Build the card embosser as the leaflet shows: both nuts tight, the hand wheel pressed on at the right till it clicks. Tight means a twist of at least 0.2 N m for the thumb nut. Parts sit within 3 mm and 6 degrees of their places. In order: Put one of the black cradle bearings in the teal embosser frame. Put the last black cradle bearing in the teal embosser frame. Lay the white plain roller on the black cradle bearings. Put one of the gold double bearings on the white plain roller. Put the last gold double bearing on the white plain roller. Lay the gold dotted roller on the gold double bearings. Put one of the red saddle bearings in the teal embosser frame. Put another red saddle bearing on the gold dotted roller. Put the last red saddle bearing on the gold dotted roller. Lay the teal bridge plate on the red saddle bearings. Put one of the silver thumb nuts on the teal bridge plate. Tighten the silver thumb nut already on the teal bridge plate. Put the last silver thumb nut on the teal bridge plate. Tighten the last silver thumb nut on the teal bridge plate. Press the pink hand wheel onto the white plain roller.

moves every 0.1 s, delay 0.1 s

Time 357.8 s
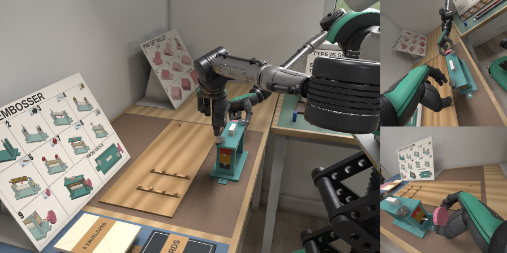C525 R537620516480561423403500524046t516516624i524576625m506577625r490542556l478541551e635550580 L517594457500600500490500400037t515480624i524428625m506428625r490460566l479461560e550536359

R508508496488504502500e508516498 Le500502500
R511511494484505503500e503512498
R509508496485505504500 L500498500
R506506499
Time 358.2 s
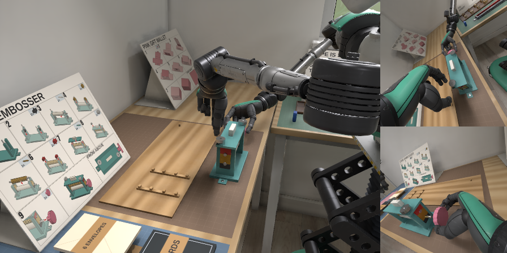C525 R540623514473544415405501530046t516516624i524576625m506577625r490542556l478541551e636554579 L517594457500600500490500400037t515480624i524428625m506428625r490460566l479461560e550537359

R502501500498501501500
hold
hold
R499499498498499500500
R499499496497499501500
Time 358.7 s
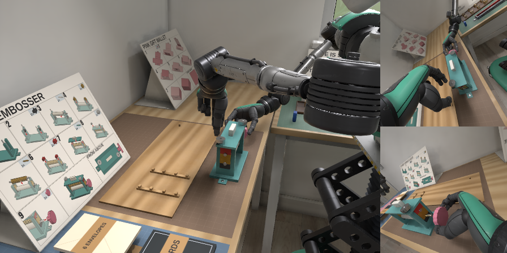C525 R541623514472543414405500531046t516516624i524576625m506577625r490542556l478541551e636555580 L517594457500600500490500400037t515480624i524428625m506428625r490460566l479461560e550537359

R498499495
R498499495e492498501
R498500495
R499500495
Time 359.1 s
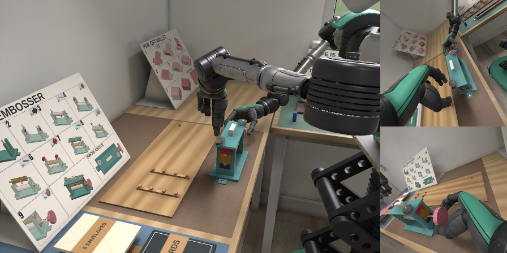C525 R540623512472540413405500530046t516516624i524576625m506577625r490542556l478541551e632554580 L517594457500600500490500400037t515480624i524428625m506428625r490460566l479461560e550536359

R499500494
R498499493
hold
hold
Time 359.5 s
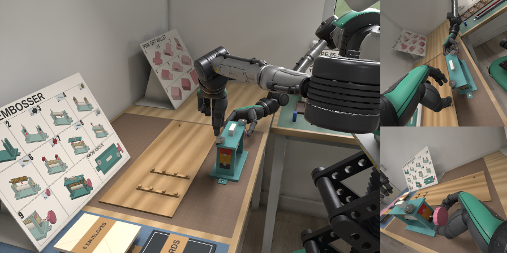C525 R539623510472540413405500530046t516516624i524576625m506577625r490542556l478541551e631554580 L517594457500600500490500400037t515480624i524428625m506428625r490460566l479461560e550536359

hold
R499499497
R498500495
R498500493
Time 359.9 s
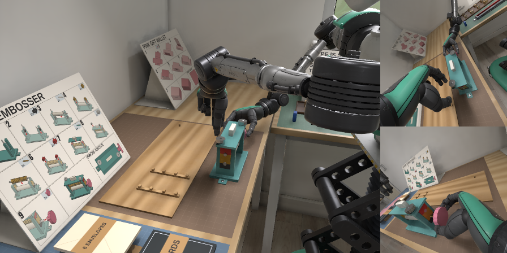C525 R539623508472540413405500530046t516516624i524576625m506577625r490542556l478541551e629554580 L517594457500600500490500400037t515480624i524428625m506428625r490460566l479461560e550536359

R498500494
R499499494
R499499495
R499500495
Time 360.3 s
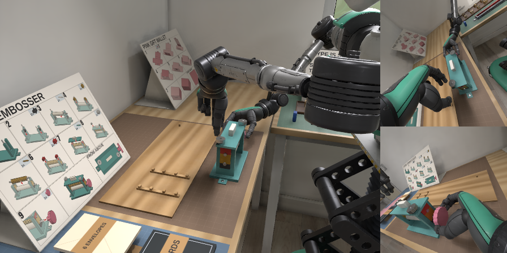C525 R538623507472540413405500530046t515516624i524576625m506577625r490542556l478541551e627554581 L517594457500600500490500400037t515480624i524428625m506428625r490460566l479461560e550536359

R498500494
hold
hold
hold
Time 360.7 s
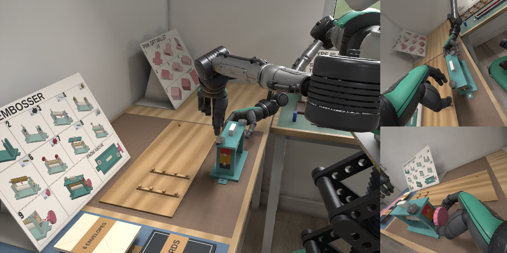C525 R538623506472540413405500531046t515515624i524576625m506577625r490542556l478541551e626554581 L517594457500600499490499400037t515480624i524428625m506428625r490460566l479461560e550536359

R500500498
R501500501
R502500502
R502500503
R502500503
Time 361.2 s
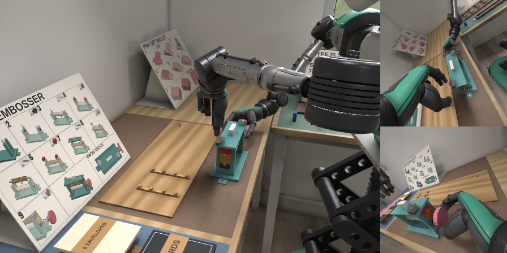C525 R538623507472540413405500530046t515515624i524576625m506577625r490542556l478541551e628554581 L517594456500600500490500400037t515480624i524428625m506428625r490460566l479461560e550536359

hold
hold
hold
R500500499t503529493i498486497m500486496r500501500
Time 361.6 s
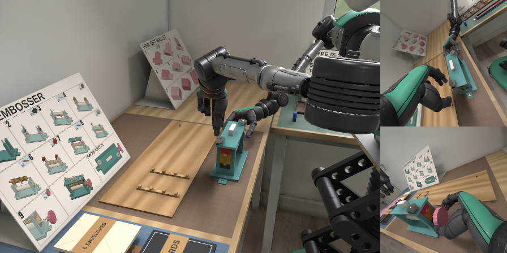C525 R538623507472540413405500530046t516515624i524576625m506577625r490542556l478541551e628554581 L517594456500600500490500400037t515480624i524428625m506428625r490460566l479461560e550536359

R499500497t501510499i499495499m500495499r500501500
Rt500499500i500501500m500501500r500499500
R500500499i500501500m500501500r500499500 L500499498
R501498504t499499500i500502500m500502500 L498494490
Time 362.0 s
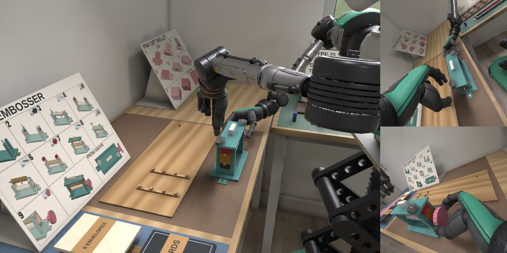C525 R538623507472540413405500530050t516513624i524578625m506579625r490542556l478541551e627554581 L517594457500600500490500400037t515480624i524428625m506428625r490460566l479461560e550536359

R503497509t500498500i500502500m500502500 L495487480
R505495515t500494500i500505500m500505500r500500501l500499501e514496500 L493483474
R506494519t500490499i500510500m500510500r500498503l500499503e516493500 L493483473
R500485519t499493500i500508500m500508500r500499506l500498506 L492483473
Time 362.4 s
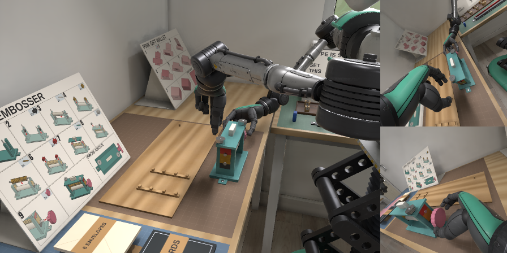C525 R540621512472540413405500530061t516508624i524583625m506584626r490541557l478541552e633552580 L514588447500600500490500400037t515480624i524428625m506428625r490460566l479461560e554536353

R493475517t499497500m500504500 L492483473
R488467517r500500503 L491482472
R488467518r500500502l501500502 L493486474e510495490
R488469518t500501500r500500502 L495491483e506497494
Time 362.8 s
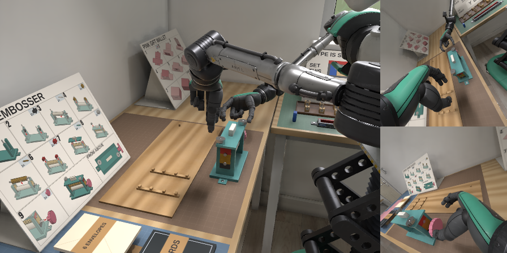C525 R536610519472540413405500530068t515504624i524588625m506588626r490540562l478539557e639548579 L511582437500600500490500400037t515480624i524428625m506428625r490460566l479461560e558536348

R489474517l501500502
R494485511r500500502l500500502
R497494505r500500502
hold
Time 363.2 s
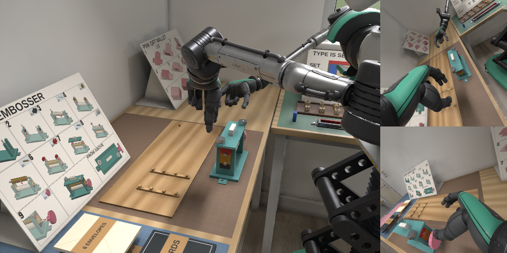C525 R533603524472540413405500530068t515505624i524588625m506588626r490541565l479539559e640544579 L510581435500600500490500400037t515480624i524428625m506428625r490460566l479461560e559536348

hold
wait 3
L499500500
hold
hold
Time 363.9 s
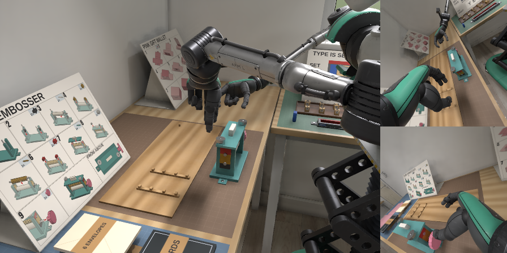C525 R533604524472540413405500530068t515505624i524588625m506588626r490541565l479539559e639544579 L510581435500600500490500400037t515480624i524428625m506428625r490460566l479461560e559536348

hold
hold
hold
hold
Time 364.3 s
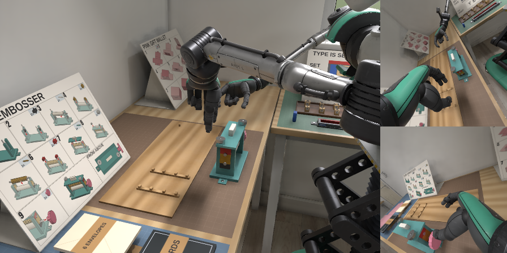C525 R533604524472540413405500530068t515505624i524588625m506588626r490541565l479539559e639544579 L510581435500600500490500400037t515480624i524428625m506428625r490460566l479461560e559536348

hold
hold
hold
